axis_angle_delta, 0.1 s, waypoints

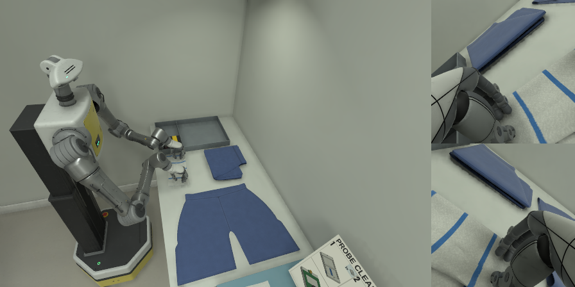R 518 -26 24, 2 0 -100, 100 -5 2, 24, tips 15 30 134, 25 70 136, 7 71 135, -11 71 132. L 535 172 25, 2 0 -100, -100 5 -2, 18, tips 16 -33 134, 25 -67 135, 6 -67 136, -11 -68 131. Base. Camera 439 -1007 1159, 23 73 -65, 97 -24 6

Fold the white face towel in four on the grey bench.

right position: 0.0 0.1 -1.1; rotation: 0.48 -0.87 0.09 0.3; gripper: 2.4; thumb: 0.0 0.0 0.0; middle: 0.0 0.0 0.0
left position: -0.1 0.0 -1.1; rotation: -0.16 -0.98 0.14 0.7; gripper: 1.9; thumb: 0.0 0.0 0.0; index: 0.0 0.0 -0.1
base: -0.1 0.0 0.0
